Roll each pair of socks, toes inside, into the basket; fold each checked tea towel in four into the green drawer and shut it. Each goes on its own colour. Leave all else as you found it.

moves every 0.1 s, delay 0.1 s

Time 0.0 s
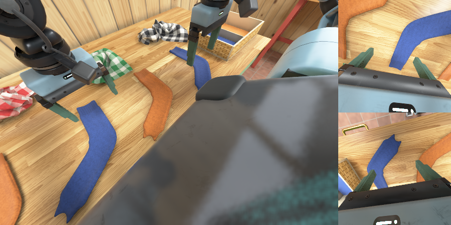C559 R528557339500600500433500425110e604517336 L451566296500600500433500425110e414512228 E452559

hold
E510497
E534490
E567480
E599471
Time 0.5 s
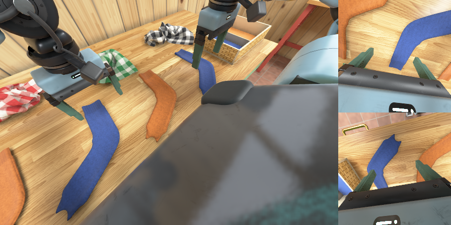C558 R536557337500600500428500431110e611517327 L456566299500600500428500431110e414513235 E456558

E621464
E628462
E619465
E593473
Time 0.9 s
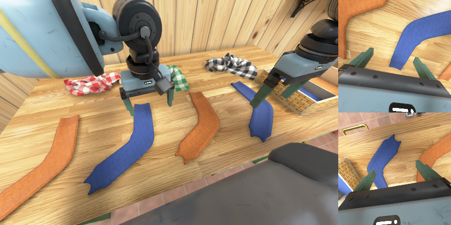C549 R582560305500600500403500474110e643520261 L494569311500600500403500474110e425515275 E485549

E557484
hold
hold
hold
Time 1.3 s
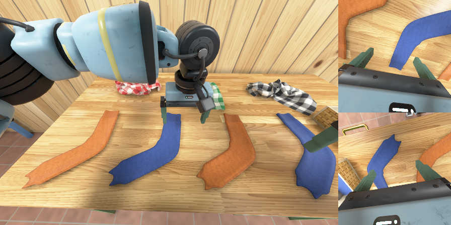C545 R598561282500600500400500500110e646521223 L514570310500600500400500500110e439517292 E500545

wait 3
E502500
E517500
E545500
E579500
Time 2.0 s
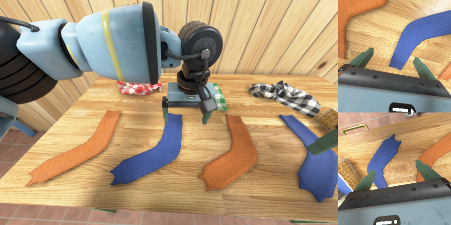C545 R599561279500600500400500502110e645521220 L516570310500600500400500502110e440517294 E501545

E610500
E629499
E635499
E626500
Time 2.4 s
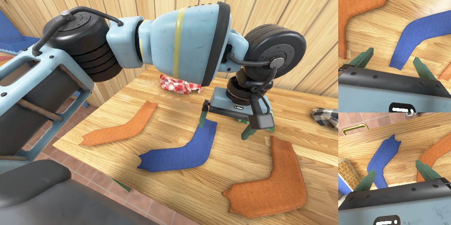C545 R611561237500600500409500541110e629521164 L546570297500600500409500541110e471517313 E524545

E604500
E570500
hold
hold
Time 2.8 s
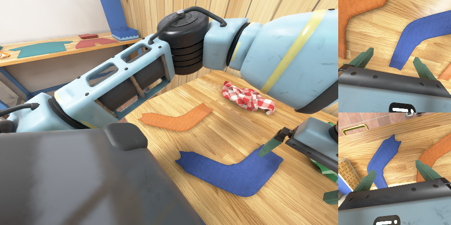C545 R601561186500600500439500579110e584521112 L572570269500600500439500579110e513517318 E552545

hold
hold
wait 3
E494500
E478498
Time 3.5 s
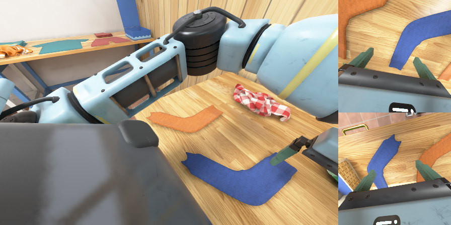C545 R599561181500600500443500582110e577521108 L574570265500600500443500582110e517517318 E555545

E454496
E426494
E400492
E377490
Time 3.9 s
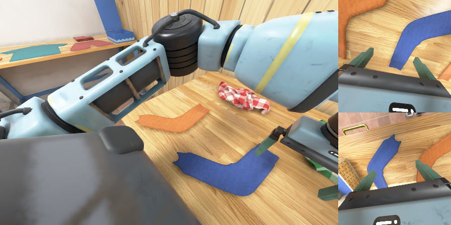C544 R605562197500600500430500572110e596522121 L568570276500600500430500572110e503517319 E546544

E357489
E341487
E330487
E325486
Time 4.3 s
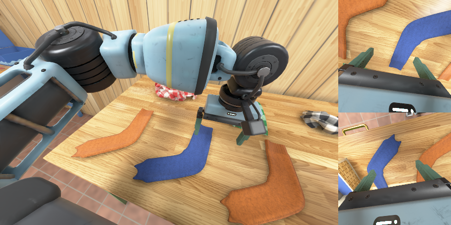C541 R607563258500600500402500522110e640523191 L532571305500600500402500522110e454518304 E512542

E326486
E333486
E345487
E361489
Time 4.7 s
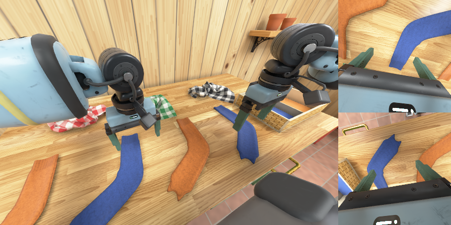C538 R559564322500600500414500449110e629524296 L472573304500600500414500449110e416519250 E469538

E382491
E407493
E435495
E463497
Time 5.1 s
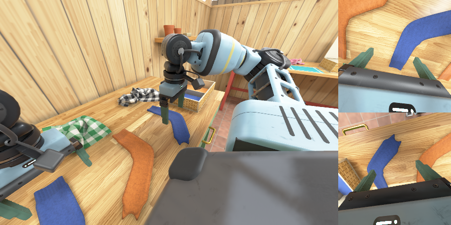C535 R501565337500600500454500411110e575525352 L437574277500600500454500411110e418520202 E437536

hold
hold
hold
hold
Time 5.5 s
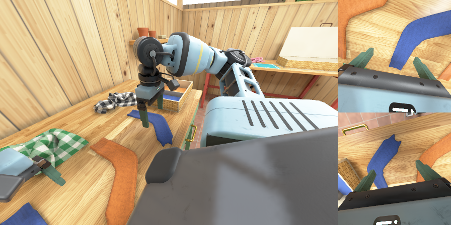C535 R487565336500600500466500406110e559525361 L432574268500600500466500406110e422520191 E430535

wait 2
R500499500 L500499500
R500495500e501493499 L500494500e499503500
R500487500e503483498 L500487500e498503501
R501479500e504474497 L500480500e500498501
R501475500e504470496 L500475500500500501500e501492501
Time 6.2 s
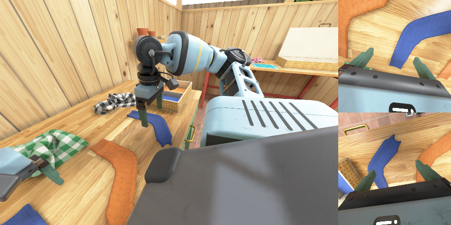C535 R487564337500600500466500406110e559524360 L431573268500600500466500406110e421523191 E430535

R500475500500500501500e503471496 L500475500e502489501
R499478500e502473497 L500478500e502488501
R500478500e502472497 L500478500e502486501
R500478500e501472497 L500479500e502485500
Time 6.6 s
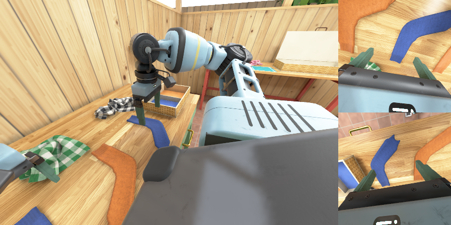C535 R484563338499600500466499406110e558521360 L429572269499600500466500406110e419528193 E430535

R500479500e501472497 L500479500e503485501
R500480500e501472497 L500480500e502486501
R500484500500500499500e500475498 L500485500e502488500
R499492500e499485499 L500493500500500499500e501496501
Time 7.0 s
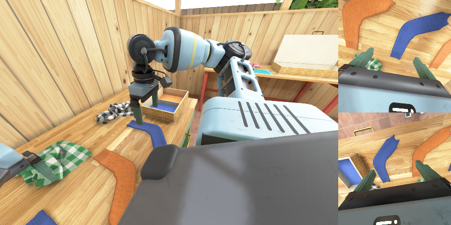C535 R482564338499600500466499406110e556518359 L426572270499600500466500406110e418532194 E430535

L500500500e500503501
hold
hold
R501500500
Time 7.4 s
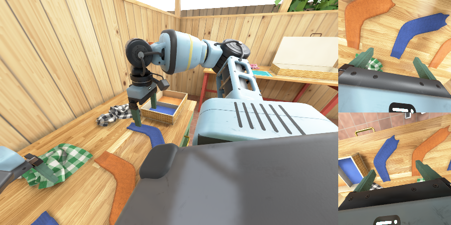C535 R481566339500600500466500406110e555518359 L425575270500600500466500406110e417535195 E430535

hold
B500501500
L500499500 B499505500
B497510500
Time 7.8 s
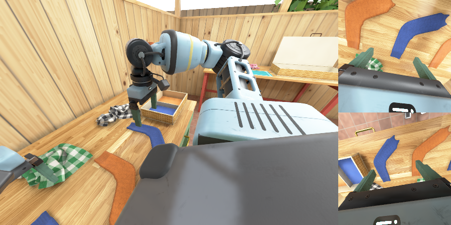C535 R481566339500600500466500406110e555518359 L425575270500600500466500406110e417535194 E430535

B496515500
B495519500
B494524500
B493527500
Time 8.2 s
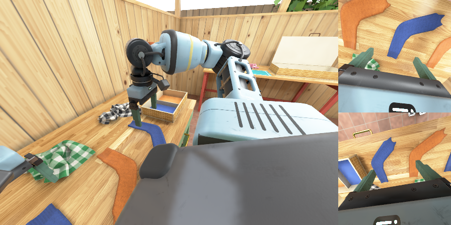C535 R481566339500600499466499406110e555518359 L425575270500600500466500406110e417535195 E430535

B492530500
B492533501
B491535501
B491536500
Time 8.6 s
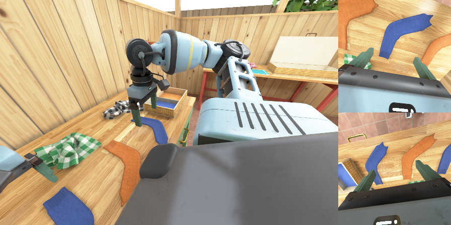C535 R481566339500600500466499406110e555518359 L425575270500600500466500406110e417535195 E430535

B490537500
R500500500 B490537500
B491536500
B491535500
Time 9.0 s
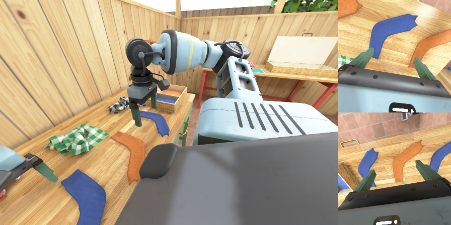C535 R481566339500600500466500406110e555518360 L425575270500600500466500406110e417535195 E430535

B492533500
B492530500
B493527500
B494523501
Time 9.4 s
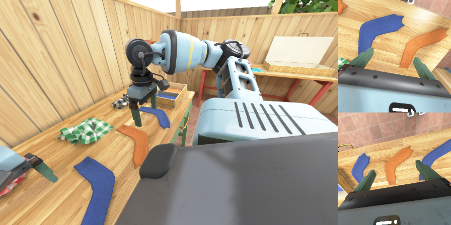C535 R481566339500600500466500406110e555518360 L425575270500600500466500406110e417535195 E430535

B495519501
B496515500
B498511500
B499506500
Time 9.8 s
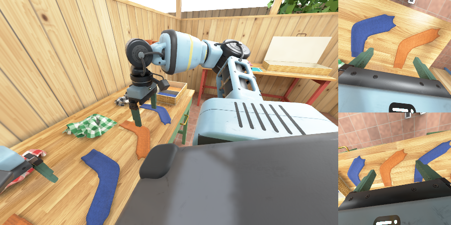C535 R481566339500600500466500406110e555518360 L425575270500600500466500406110e417535195 E430535

hold
hold
hold
hold
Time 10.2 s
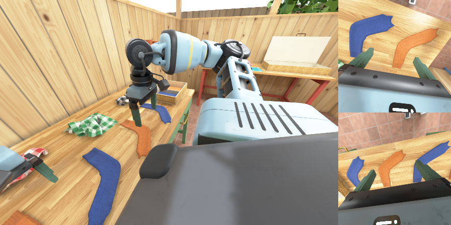C535 R481566339500600500466500406110e555518359 L425575270500600500466500406110e417535195 E430535

hold
hold
hold
E502500
E516504
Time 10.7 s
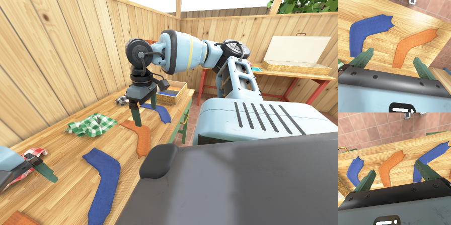C535 R481566339500600500466500406110e555518359 L425575270500600500466500406110e417535195 E430535

E542512
E575522
E606531
E630537
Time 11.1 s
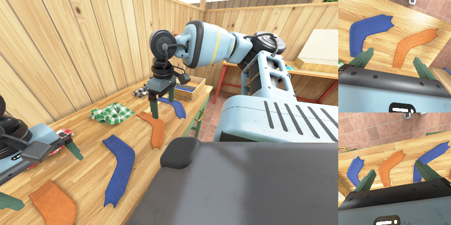C538 R503565341500600500448500415110e580517347 L435573285500600500448500415110e412534213 E442538

E645541
E649542
E641540
E621535
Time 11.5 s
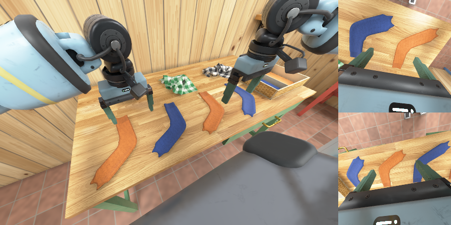C548 R568561322500600500408500461110e633513282 L480570315500600500408500461110e419530270 E477548

E591526
E556516
hold
hold
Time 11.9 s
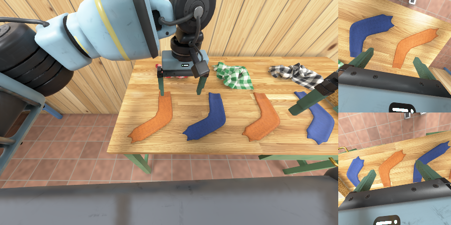C554 R597559292500600500400500498110e643511231 L513568319500600500400500498110e440528300 E499555

hold
hold
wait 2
L485507495500493500487
L470514490500486500473
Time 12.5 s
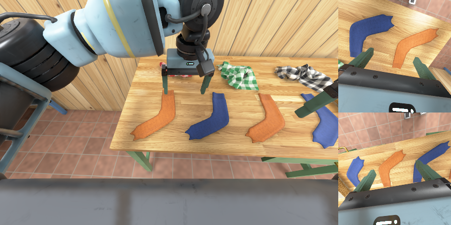C555 R598559290500600500400500500110e643511228 L515568319500600500400500500110e441528301 E500555

L464517488500484500500
L465516486500484500482
L465515485499484500500
L464516485499484500486
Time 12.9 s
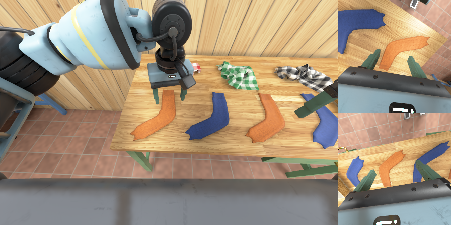C555 R598559290500600500400500500110e643511228 L501574314500600501402500478070e426532300 E500555

L463518486499484500500
L463518487500484500487
L466521489500484501500
L470524490499486501500
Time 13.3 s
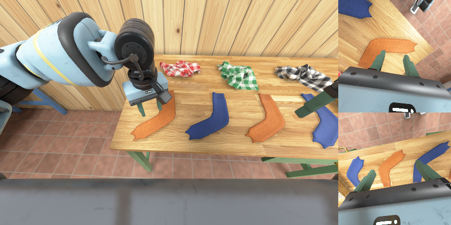C555 R598559290499600500400499500110e643511228 L485582308501600500411501455044e409538296 E500555

L476528490499491500500
L480531490e479514488
L484535491e483515489
L487535492e487516491
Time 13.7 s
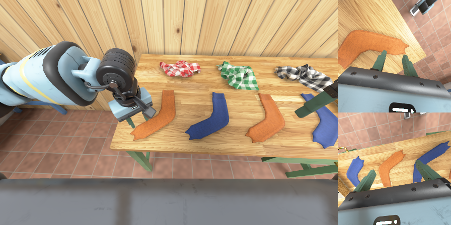C555 R598559290499600500400499500110e643511228 L474594303500600500418500443044e397544290 E500555

L493522495
L497508498
hold
hold
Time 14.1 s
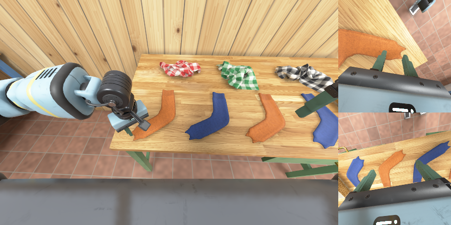C555 R598559290500600500400500500110e643511228 L470603301500600500418500443044e394548288 E500555

hold
R500500500500501500500
R501500500500503501500
R503500501501505502500
R504500502501508504500
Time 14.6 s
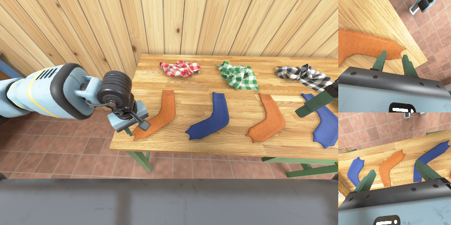C555 R598559290499600500400499502110e643512228 L470603301500600500418500443044e394548288 E500555

R505500503501511505500
R506500503501513506500
R506501504501515507500e505516494
R506501505501517508500e505519494
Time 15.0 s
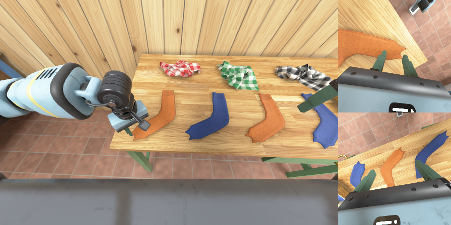C555 R601559291492600502402492518110e645518226 L470603301500600500418500443044e394548288 E500555

R506502506501519510500e506524495
R505503507500521511500
R503504509498522512500
R501506510496522514500 L500501500
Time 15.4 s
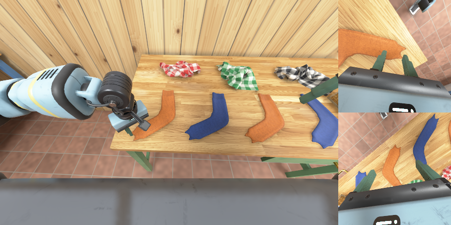C555 R603560294479597508413478544110e648529224 L470604302500600500418500443044e394549288 E500555

R498505512496522515500e501537507
R495506514494522516500e499538511
R490506517492521516500e496537517
R485505519490520516500e493536523
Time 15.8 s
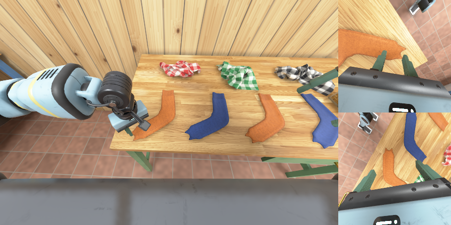C555 R602562299460591511440465572110e648543227 L470604301500600499418500443044e394548288 E500555

R480504521489519516500e490535528
R475502523487517516500e487533532
R469498525486515515500e483528537
R463495525484513513500e479523541
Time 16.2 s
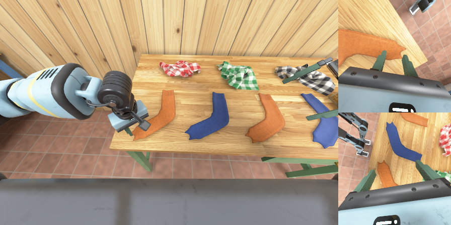C555 R594564308442581510472469591110e644558239 L470604301500600500418500443044e394548288 E500555

R458493525483511511500e476518544
R453492525483509509500
R448494526483506506500
R444500527484503502500
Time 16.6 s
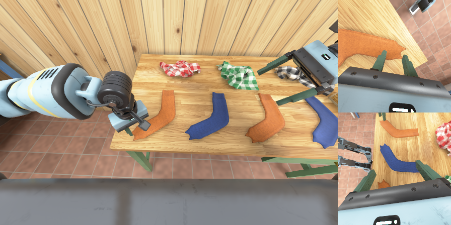C555 R576561319430572501492490599110e633566259 L470604301500600500418500443044e394548288 E500555

R444510527488501497500e464496544
R445517526491499494500e465492538
R449521523494498491500e465490534
R451523519496498489500e465488531
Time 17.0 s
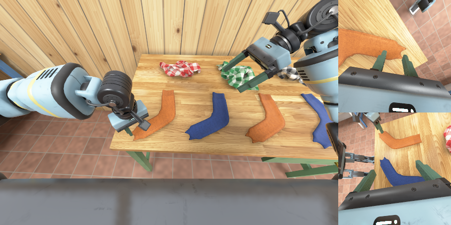C555 R552564331432573488493510599110e617565278 L470604301500600500418500443044e394548288 E500555

R453523517497498487500e465486528
R458521515499498486500e465484524
R463520513501498486500e466483520
R467518511502499486500e467482517
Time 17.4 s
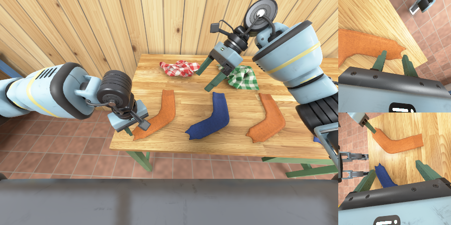C555 R531573338448583481492517598110e601558291 L470603301500600500418500443044e394548288 E500555

R471517510503500485500e468482515
R475514510504500485500e470481513
R480511510505500485500e471481511
R484508510506500486500e473482508
